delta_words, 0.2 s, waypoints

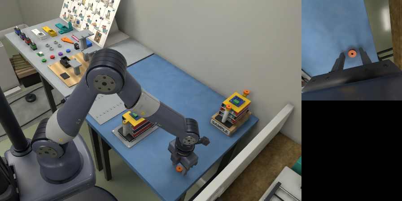R 149 865 520, 0 100 0, 60 0 -80, 46. Base. Camera 878, 3 70 72, 100 -4 0

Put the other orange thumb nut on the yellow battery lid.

R left 1 down 3 tipaway 0 B500500500
